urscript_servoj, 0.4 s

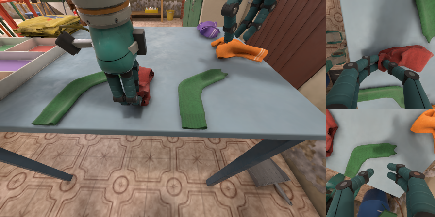R joints 99 57 -89 97 -80 77 -60, 477 -162 134, 0 0 -100, 50 -87 0, 30, tips 0 -24 145, 12 23 147, -12 23 146. L joints 118 35 -124 115 -96 41 100, 390 66 35, 15 -1 -99, 99 -4 15, 8, tips 0 13 145, 12 -12 146, -12 -12 146. Torso joints 482. Base. Head 0 49. Camera 186 0 215, 66 0 -75, 0 -100 0
servoj([1.7273, 0.9873, -1.5588, 1.6987, -1.4012, 1.3372, -1.0550]) # right
rq_move(195) # right
set_thumb([0.000, -0.024, 0.145]) # right
set_index([0.012, 0.023, 0.147]) # right
set_middle([-0.012, 0.023, 0.146]) # right
servoj([2.0634, 0.6043, -2.1698, 2.0058, -1.6826, 0.7123, 1.7496]) # left
rq_move(239) # left
set_thumb([0.000, 0.013, 0.145]) # left
set_index([0.012, -0.012, 0.146]) # left
set_middle([-0.012, -0.012, 0.146]) # left
set_torso([0.482])
set_base([0.000, 0.000, 0.0000])
set_head([-0.0017, 0.8518])

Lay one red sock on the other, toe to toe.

servoj([1.7251, 0.9857, -1.5599, 1.6969, -1.4011, 1.3362, -1.0562]) # right
set_index([0.012, 0.023, 0.146]) # right
servoj([2.0515, 0.6442, -2.1154, 1.9149, -1.4417, 0.7656, 1.4859]) # left
rq_move(238) # left
set_thumb([0.000, 0.014, 0.145]) # left
set_middle([-0.012, -0.013, 0.146]) # left
